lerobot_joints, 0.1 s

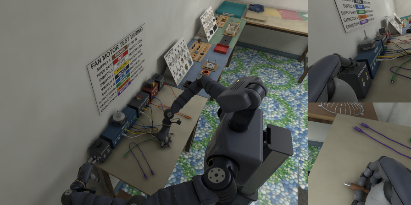R joints 64 53 -106 101 -64 32 142, 370 -133 -4, -38 17 -91, 41 91 0, 1, tips 18 34 106, 19 56 108, 6 43 72, -10 40 64, -21 39 58. L joints 64 31 -56 28 132 -85 -75, 638 241 152, -16 -58 -80, -44 76 -47, 96, tips 15 12 123, 21 -106 124, 4 -106 125, -13 -107 122, -28 -104 102. Torso joints 734. Camera 188 613 1166, 25 -67 -70, -93 -37 1
{"right_j1.pos": 64.4, "right_j2.pos": 53.0, "right_j3.pos": -106.3, "right_j4.pos": 101.2, "right_j5.pos": -64.5, "right_j6.pos": 32.0, "right_j7.pos": 142.0, "right_grip.pos": 1, "right_thumb_x.pos": 17.8, "right_thumb_y.pos": 34.1, "right_thumb_z.pos": 106.0, "right_index_x.pos": 19.2, "right_index_y.pos": 56.3, "right_index_z.pos": 107.8, "right_middle_x.pos": 6.2, "right_middle_y.pos": 43.4, "right_middle_z.pos": 71.8, "right_ring_x.pos": -9.7, "right_ring_y.pos": 40.0, "right_ring_z.pos": 64.1, "right_little_x.pos": -21.4, "right_little_y.pos": 39.1, "right_little_z.pos": 57.8, "left_j1.pos": 64.1, "left_j2.pos": 31.3, "left_j3.pos": -55.6, "left_j4.pos": 28.2, "left_j5.pos": 131.7, "left_j6.pos": -85.0, "left_j7.pos": -75.1, "left_grip.pos": 100, "left_thumb_x.pos": 15.0, "left_thumb_y.pos": 12.0, "left_thumb_z.pos": 123.1, "left_index_x.pos": 21.1, "left_index_y.pos": -105.7, "left_index_z.pos": 124.2, "left_middle_x.pos": 4.0, "left_middle_y.pos": -106.2, "left_middle_z.pos": 125.3, "left_ring_x.pos": -12.5, "left_ring_y.pos": -106.9, "left_ring_z.pos": 121.5, "left_little_x.pos": -28.1, "left_little_y.pos": -104.4, "left_little_z.pos": 102.2, "t1.pos": 734.2}

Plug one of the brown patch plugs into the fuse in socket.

{"right_j1.pos": 64.2, "right_j2.pos": 52.9, "right_j3.pos": -106.4, "right_j4.pos": 101.1, "right_j5.pos": -64.4, "right_j6.pos": 31.9, "right_j7.pos": 142.0, "right_grip.pos": 0, "right_thumb_x.pos": 17.8, "right_thumb_y.pos": 35.8, "right_thumb_z.pos": 105.2, "right_index_x.pos": 19.6, "right_index_y.pos": 52.8, "right_index_z.pos": 106.3, "right_middle_x.pos": 6.2, "right_middle_y.pos": 43.4, "right_middle_z.pos": 68.8, "right_ring_x.pos": -9.7, "right_ring_y.pos": 40.0, "right_ring_z.pos": 61.1, "right_little_x.pos": -20.4, "right_little_y.pos": 40.1, "right_little_z.pos": 54.8, "left_j1.pos": 64.2, "left_j2.pos": 31.2, "left_j3.pos": -55.6, "left_j4.pos": 28.1, "left_j5.pos": 131.7, "left_j6.pos": -85.1, "left_j7.pos": -75.2, "left_grip.pos": 100, "left_thumb_x.pos": 15.0, "left_thumb_y.pos": 12.0, "left_thumb_z.pos": 123.1, "left_index_x.pos": 21.1, "left_index_y.pos": -105.6, "left_index_z.pos": 124.2, "left_middle_x.pos": 4.0, "left_middle_y.pos": -106.2, "left_middle_z.pos": 125.3, "left_ring_x.pos": -12.6, "left_ring_y.pos": -106.9, "left_ring_z.pos": 121.5, "left_little_x.pos": -28.2, "left_little_y.pos": -104.3, "left_little_z.pos": 102.2, "t1.pos": 734.1}
